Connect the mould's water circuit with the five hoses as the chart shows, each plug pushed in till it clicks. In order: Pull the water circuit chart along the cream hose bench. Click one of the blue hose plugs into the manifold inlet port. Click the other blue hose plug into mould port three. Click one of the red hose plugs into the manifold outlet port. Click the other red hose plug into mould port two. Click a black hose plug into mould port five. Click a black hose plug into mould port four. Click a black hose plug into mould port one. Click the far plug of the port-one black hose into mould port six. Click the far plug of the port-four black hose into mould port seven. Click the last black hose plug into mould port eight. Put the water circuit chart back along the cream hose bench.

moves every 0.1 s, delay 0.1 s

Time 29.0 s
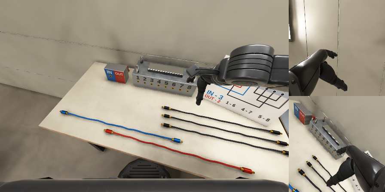C553 R543587322502600500499500600096t515488623i523604625m506606625r490540567l478539560e621545275 L389519346468536587428551452096t515512623i524395624m506394625r490460566l479461559e370510218 E500552

L511552489497525509500
L520558488495527509500e485540505
L528562487494529510500e486540511
L534565484493531511500e488538517
L537566481492532513500e490536519
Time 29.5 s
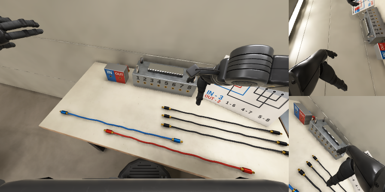C553 R543587322502600500499500600096t515488623i523604625m506606625r490540567l478539560e621545275 L400547340505540592407536489096t515512623i524395624m506394625r490460566l479461559e360533218 E500552

L538566477491533514500e492532522
L538564474491533515500e494528527
R501500500 L534562471490534516500e496522529
L529560468490534517500e497519531
L521556467489534518500e500516532
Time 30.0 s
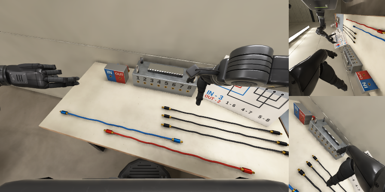C553 R543587322502600500499501600096t515488623i523604625m506606625r490540567l478539560e621545274 L420581326541558571410514541096t515512623i524395624m506394625r490460566l479461559e357548230 E500552

L513550467490532519500e501513532
L505545468490531520500
L497540470490529521500e503509531
L489533474489527521500
L483526477490526521500
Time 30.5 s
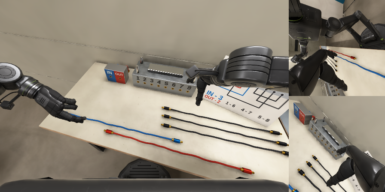C553 R543588322502600500499501600096t515488623i523604625m506606625r490540567l478539560e621545274 L423607308546582534442499582096t515512623i524395624m506394625r490460566l479461559e357555245 E500552

L479521481490524521500
L476515485492521521500e505497523
L474509488492518520500
L474503491493516519500e504484519
Re500500499 L475501493493514518500e506475520
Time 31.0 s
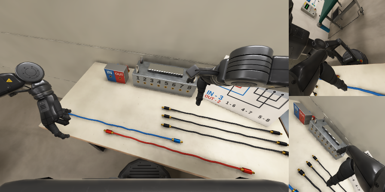C553 R543588322502600499499501600096t515488623i523604625m506606625r490540567l478539560e621545274 L410616298521597506478499597096t515512623i524395624m506394625r490460566l479461559e360555256 E500552

L476498496494512516500e506476516
L480496497495510514500e505487512
L483496498496508512500e505494511
L486496499497506510500e503496507
L490496499497504507500e502497505
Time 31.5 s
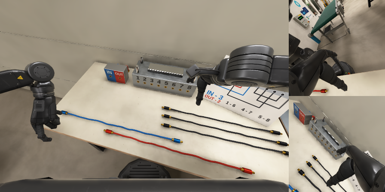C553 R543588322502600499499501600096t515488623i523604625m506606625r490540567l478539560e620545274 L398615296497600496496504600096t515512623i524395624m506394625r490460566l479461559e362547263 E500552

L494497499498503505500e502497504
hold
L499499500
hold
hold
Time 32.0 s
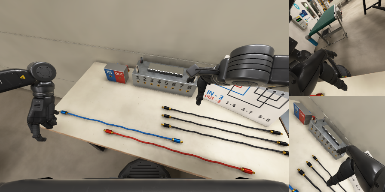C553 R543587321502600499499501600096t515488623i523604625m506606625r490540567l478539560e620544274 L395614296491599494500506600096t515512623i524395624m506394625r490460566l479461559e363546265 E500552

L501499499
hold
B501505495
B502516485
B505530472
B507542461
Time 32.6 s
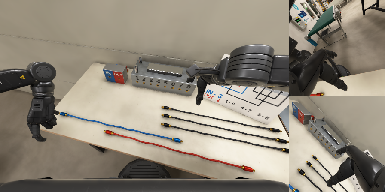C553 R543588322501600500499500600096t515488623i523604625m506606625r490540567l478539560e619544276 L394613296490599494499506600096t515512623i524395624m506394625r490460566l479461559e362546263 E500552

B509549454
B510553450
B510552451
B508546456
B506536466
